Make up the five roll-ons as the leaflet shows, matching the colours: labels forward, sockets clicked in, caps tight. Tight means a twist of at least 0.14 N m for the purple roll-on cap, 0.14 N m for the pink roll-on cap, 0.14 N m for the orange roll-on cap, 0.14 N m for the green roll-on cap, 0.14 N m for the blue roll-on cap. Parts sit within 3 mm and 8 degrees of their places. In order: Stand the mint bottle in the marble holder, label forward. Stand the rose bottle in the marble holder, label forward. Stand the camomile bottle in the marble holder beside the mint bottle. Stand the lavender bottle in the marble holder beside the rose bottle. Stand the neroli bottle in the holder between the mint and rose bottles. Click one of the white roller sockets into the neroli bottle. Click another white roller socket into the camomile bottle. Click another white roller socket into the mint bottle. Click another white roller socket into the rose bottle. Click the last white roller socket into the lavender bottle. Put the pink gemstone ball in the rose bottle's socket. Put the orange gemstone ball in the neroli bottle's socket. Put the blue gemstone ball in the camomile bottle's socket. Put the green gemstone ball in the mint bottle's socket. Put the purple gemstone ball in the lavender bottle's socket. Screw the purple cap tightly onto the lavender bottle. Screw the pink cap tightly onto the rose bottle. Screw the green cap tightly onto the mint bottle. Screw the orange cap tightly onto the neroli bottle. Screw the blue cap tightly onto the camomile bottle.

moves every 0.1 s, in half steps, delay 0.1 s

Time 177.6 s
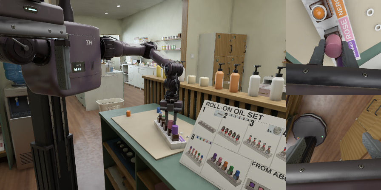C514 R458518316500600500457500410110e386447338 L536598479500600500596500473030e508500541

L498500501500582500500
L498500501500598500500
L498500501500604500500
L498500501500606500500e505490496
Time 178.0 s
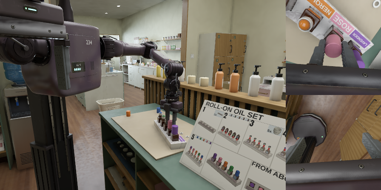C514 R458518316500600500457500410110e386447338 L536598479500600500564500423030e508500541

L498500501500606500500
L498500501500606500500
L498500501500606500500
L498500501500606500500
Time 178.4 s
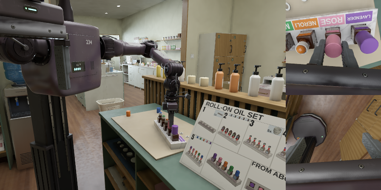C514 R458518316500600500457500410110e386447338 L536598479500600500488500401030e509498540

L498500501500606500500e505492496
L499500503500606500500
L499500503500606500500
L499500503500606500500e504492494
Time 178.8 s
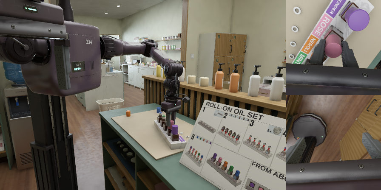C514 R458518316500600500457500410110e386447337 L536598479500600500419500441030e509497540

L499498503500606500500
L499498503500606500500
L498500501500606500500e507490491
L498500501500602500500
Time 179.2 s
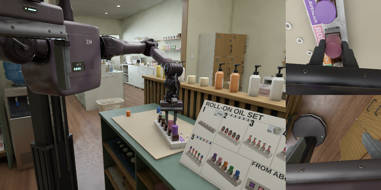C514 R458518316500600500457500410110e386447337 L536598479500600500402500518030e509496539

L498500501500584500500
L499498503500564500500
L499498503500536500500
hold
